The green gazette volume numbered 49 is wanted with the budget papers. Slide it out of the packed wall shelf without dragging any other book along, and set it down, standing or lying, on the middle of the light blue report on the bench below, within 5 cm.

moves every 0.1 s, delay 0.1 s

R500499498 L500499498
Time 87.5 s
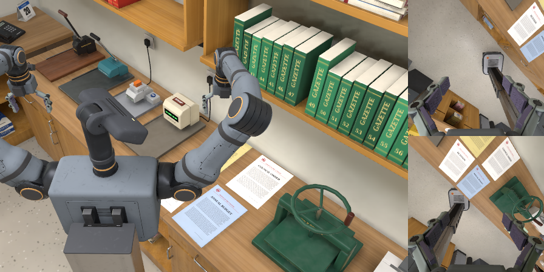C544 R519722510500600500600500500106e530655430 L350723510500600500600500500106e339655430

R501498498501500500500
R503495497502501499497
R506491497504502499500
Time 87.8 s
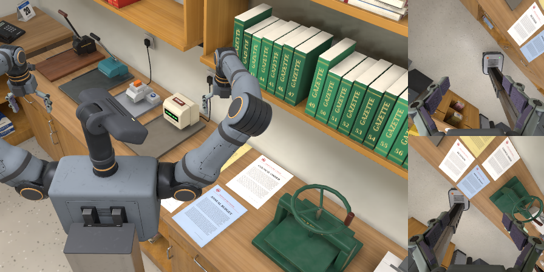C544 R519722510500600500600500500104e531655429 L350722510500600500600500500106e339655430

R510488496505503498500
R514484495507504497497
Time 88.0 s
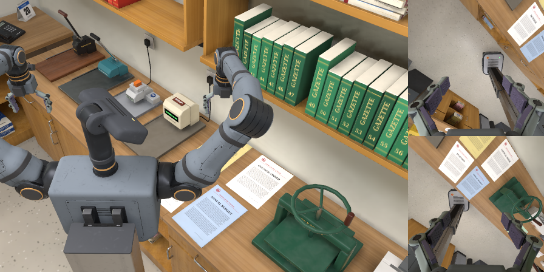C544 R520720510501600503600499499103e532656427 L350723510500600500600500500106e339655430

R517480493509505496493
R520475492511507495500
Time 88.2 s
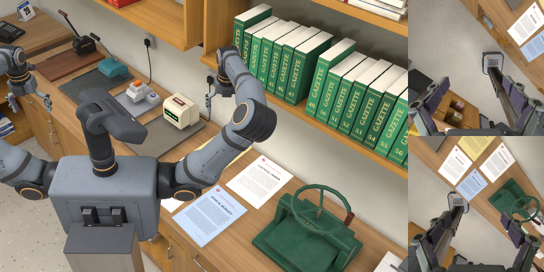C544 R523718509503600507600498496098e535659423 L350722510500600500600500500106e339655430

R523471491512508495497
R526469492513508494500
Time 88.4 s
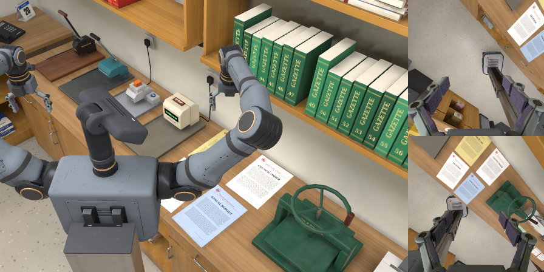C544 R527713508506599514600496492094e538662419 L350722510500600500600500500106e339655430

R528467492514508493497
R529467491514509493500
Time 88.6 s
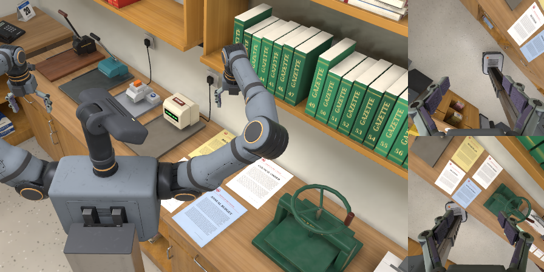C544 R531708507509597522599493486090e542666414 L350722510500600500600500500106e339655430

R529466491515509493496
R528466490515509493500
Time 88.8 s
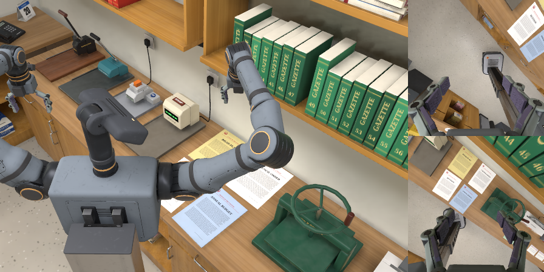C544 R536702506515594530598491480086e545671411 L350722510500600500600500500106e339655430

R528466490515509493497
R528465490514509493500
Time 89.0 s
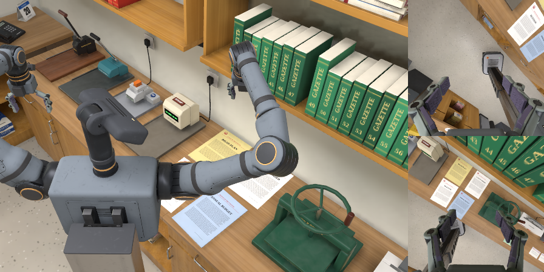C544 R541696504520591538596490474081e548675408 L350722510500600500600500500106e340655430

R529465490514510493497
R529465490515509493500
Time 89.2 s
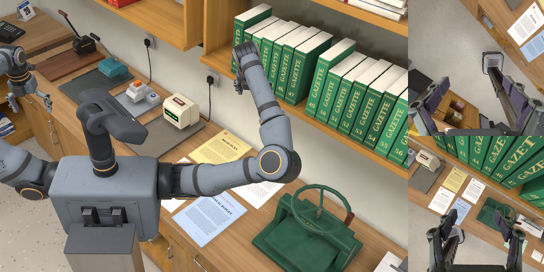C544 R546690503525586544594489468078e549678406 L351722510500600500600500500106e340655430

R528466490515509493496 L499500499
R527465490515509493500
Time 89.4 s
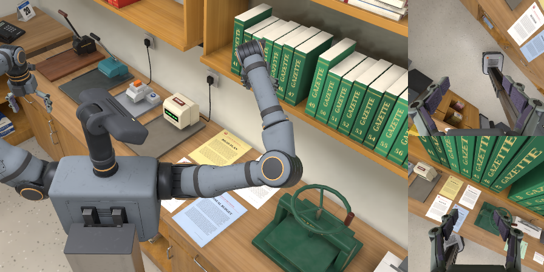C544 R551684501531581550592488462074e551682405 L350722510500600500600500500106e340655430

R528465490515510493497
R527464490515509493500
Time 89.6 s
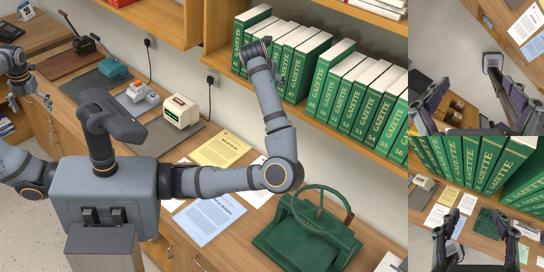C544 R556678500537575555589489456069e551683404 L351723510500600500600500500106e340655430

R526465490515509493497
R527466490515509493500
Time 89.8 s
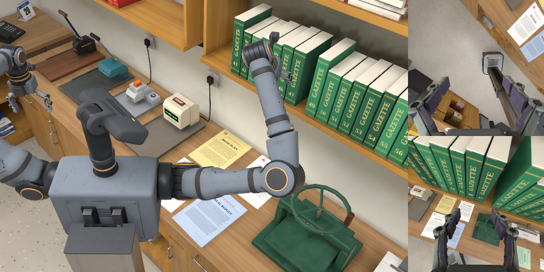C544 R561672498543568560586490450065e552685403 L350723510500600500600500500106e340655430

R527466490515509494497
R528466490515509494500
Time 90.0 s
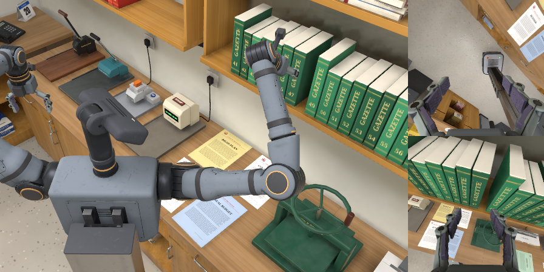C544 R566666497549560563583491445061e552687402 L350723510500600500600500500106e340655430

R527466489514509494500
R525469489513508494497
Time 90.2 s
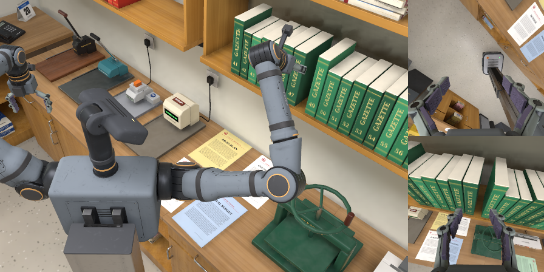C544 R571660495554553565580494440060e553688402 L350723510500600500600500500106e340655430

R521471490512507494495
R518476492511506495500
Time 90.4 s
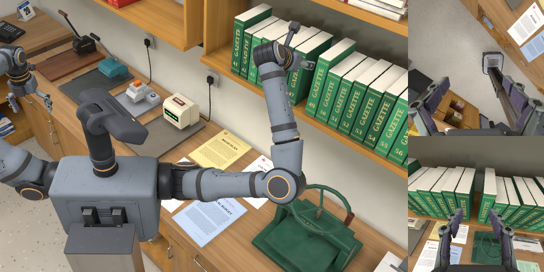C544 R577654493559545567576496435055e553688401 L351723510500600500600500500106e340655430

R515479493509506495500
R511484495507504497500
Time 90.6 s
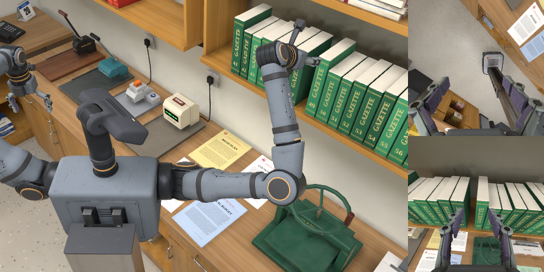C544 R579651493562540567574498433054e553689401 L350723510500600500600500500106e340655430

R508488496505503497500
R504492497
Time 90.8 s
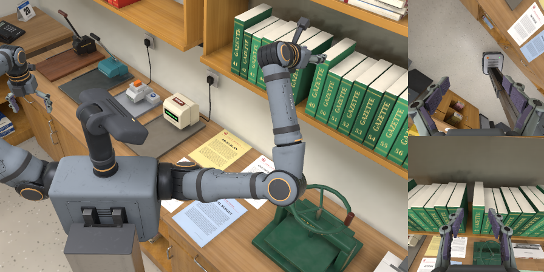C544 R581648492565537567572499431055e553689401 L351723510500600500600500500106e340655430

R501496497502501499500
hold
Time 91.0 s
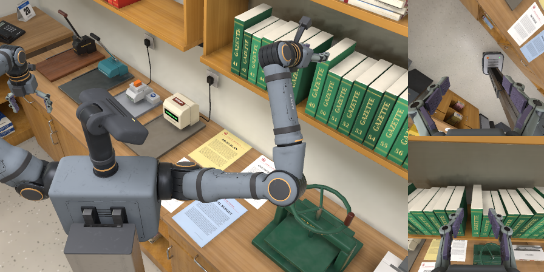C544 R582647492565535567572500430055e553689401 L351723510500600500600500500106e340655430

R499499498
hold
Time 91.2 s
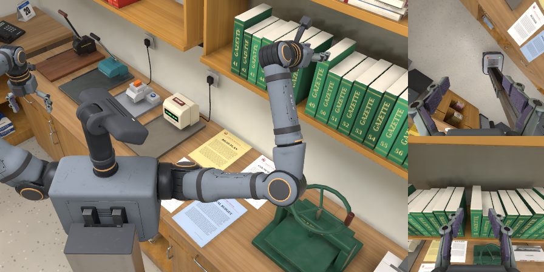C544 R582647492566534567571500430055e553689402 L350723510500600500600500500106e340655430

hold
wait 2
R498498497
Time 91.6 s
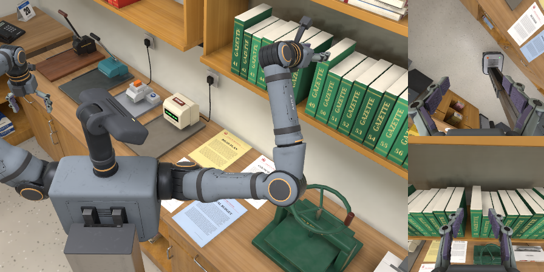C544 R582647492566534567571500430055e553689402 L351723510500600500600500500106e340655430

hold
hold
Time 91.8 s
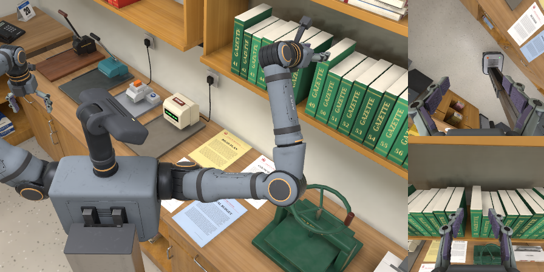C544 R582647492566534567571500430055e553689401 L351723510500600500600500500106e340655430

hold
hold
hold
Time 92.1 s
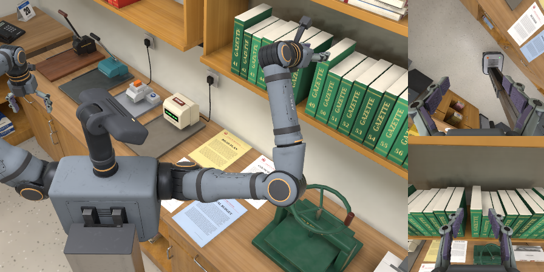C544 R582647491566534567571500430054e553689401 L350723510500600500600500500106e340655430

R499502499e500502500 L499502499
R499509498e500509500 L499509499e500509500
R499518498e501519501 L499518499e500518500
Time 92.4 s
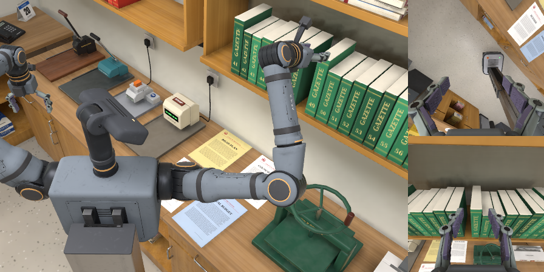C544 R582648492566534567571500430055e553690401 L350724510500600500600500500106e340656430

R499526498e503529503 L499526498e499525501
R499530499e505533505 L499530499e498528501
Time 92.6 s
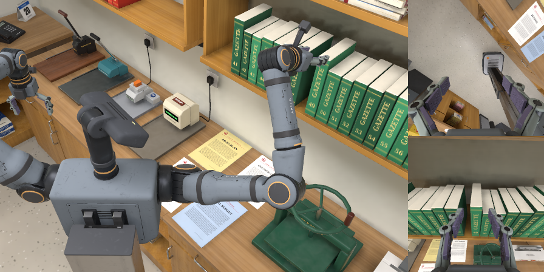C544 R582652491566534567571500430054e554695402 L350728510500600500600500500106e339660430

R499529499e504532504 L500529499e498528501
R499523498e498523498 L500524499e501525500
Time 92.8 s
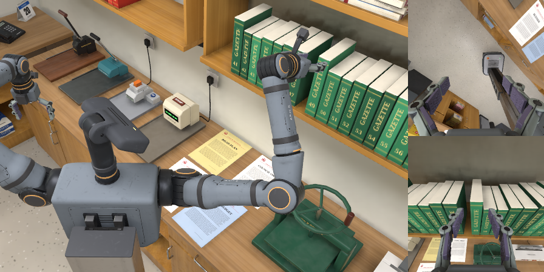C544 R582658492566534567572500430055e555701403 L350734510500600500600500500106e339665430

R499514497e493511493 L499515498e503519499
hold
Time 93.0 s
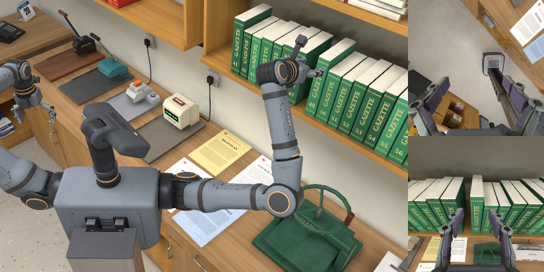C544 R582662492566534567571500430055e554704402 L351737510500600500600500500106e339669430

hold
L499499498
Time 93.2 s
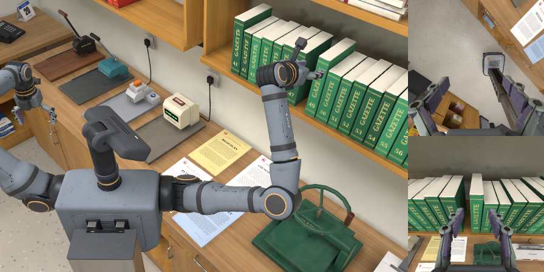C544 R582662491566534567571500430055e553704401 L350737510500600500600500500106e340670430

hold
hold
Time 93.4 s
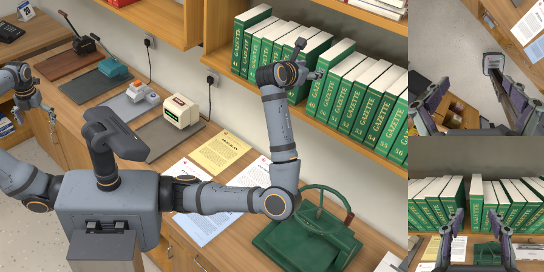C544 R582662491566534567571500430055e553704401 L350737510500600500600500500106e340670430

R501500501
R502500501
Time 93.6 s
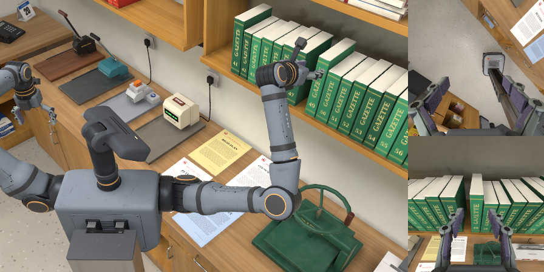C544 R582662492566534567571500430054e553704401 L351737510500600500600500500106e340670430

R504499503
R506499504
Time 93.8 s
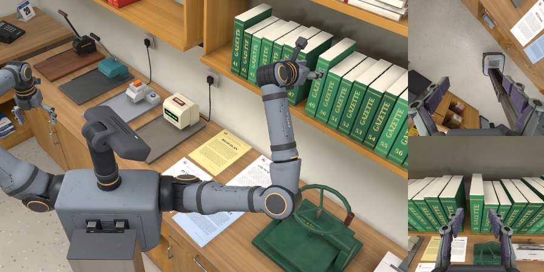C544 R583662492566534567571500430054e553704402 L351737510500600500600500500106e340670430

R508499507
R510500510
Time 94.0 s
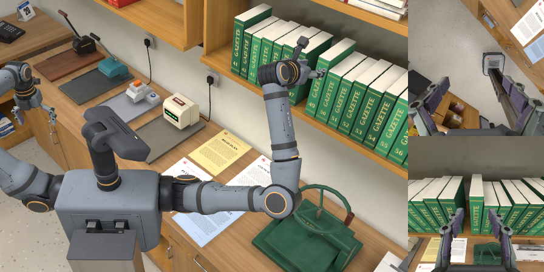C544 R584662493566534567571500430055e553703402 L350737510500600500600500500106e340670430

R512500513
R514499514
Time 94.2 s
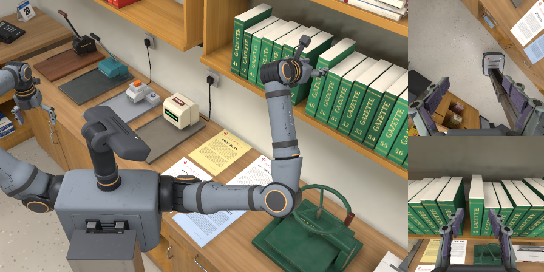C544 R587662496566535567571500430055e553703403 L350737510500600500600500500106e340670430

R516498514
R517498514
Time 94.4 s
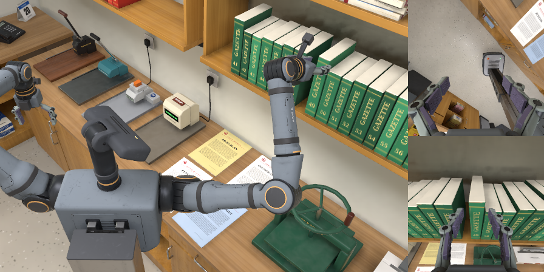C544 R589662499566535567571500430055e553701404 L351737510500600500600500500106e340670430

R517498515
R517499515
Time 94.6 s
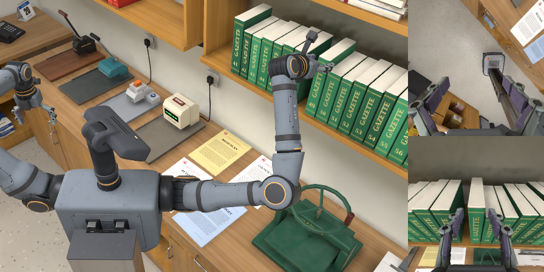C544 R593662502565535567572500430055e552699406 L351737510500600500600500500106e340670430

R517499516
R517499516
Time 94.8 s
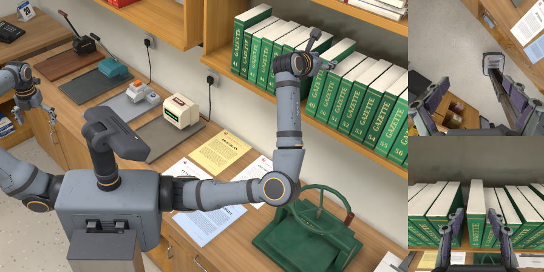C544 R596662505566535567571500430054e552697407 L351737510500600500600500500106e340670430

R516499516
R516500516
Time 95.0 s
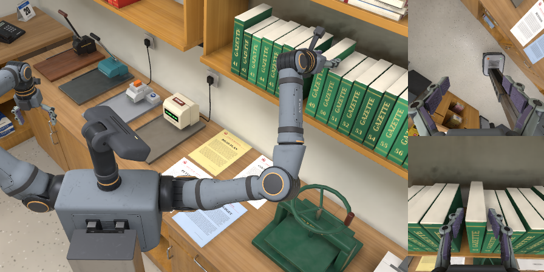C544 R599662508565535567571500430055e551695409 L351737510500600500600500500106e340670430

R516500515
R515500515
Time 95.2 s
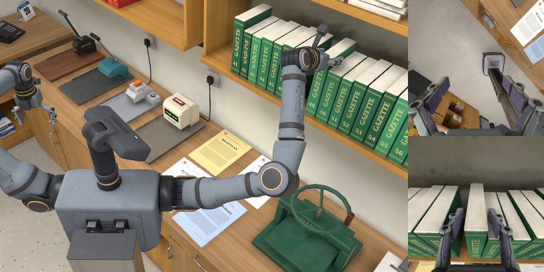C544 R602663512566535567571500430054e551693411 L351737510500600500600500500106e340670430

R514500513
R512500511
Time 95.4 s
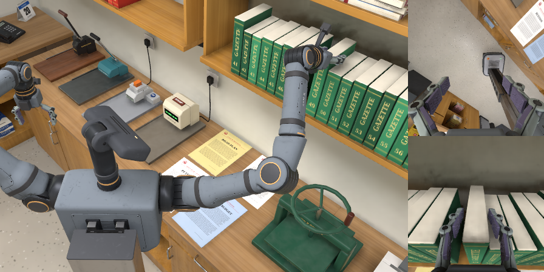C544 R605663514566535567571500430055e550691413 L351737510500600500600500500106e340670430

R510499509
R507499507
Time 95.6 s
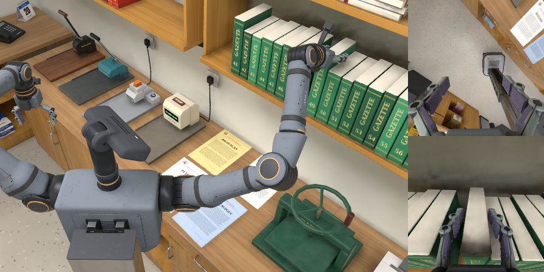C544 R608663517566535567571500430055e549690415 L351737510500600500600500500106e340670430

R504499505
R503500503
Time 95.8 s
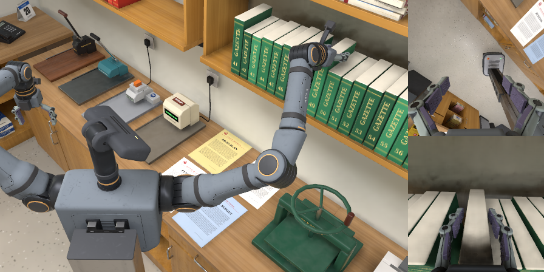C544 R608663518566535567571500430055e549689416 L351737510500600500600500500106e340670430

hold
hold
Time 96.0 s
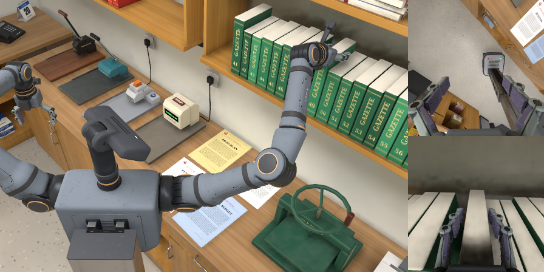C544 R609663518566534567571500430055e549689416 L351737510500600500600500500106e340670430

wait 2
R499499498500500500465
hold
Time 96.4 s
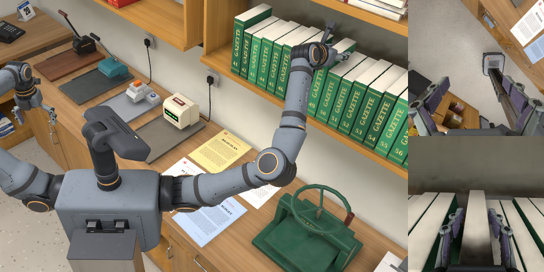C544 R609664518566534567571500430055e549689416 L351737510500600500600500500106e340670430

hold
hold
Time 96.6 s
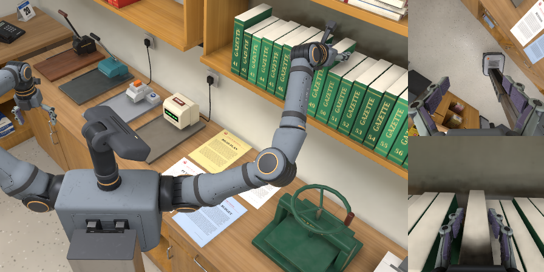C544 R609664518566534567571500430045e549689416 L351737510500600500600500500106e340670430

hold
hold
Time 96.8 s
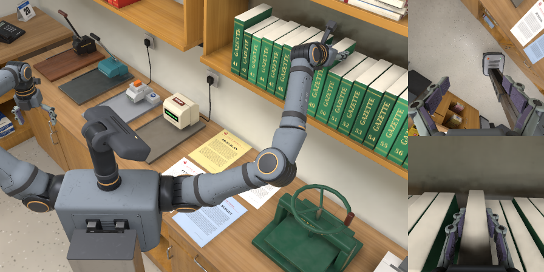C544 R609664518566534567571500430040e549689416 L351737510500600500600500500106e340670430

hold
hold
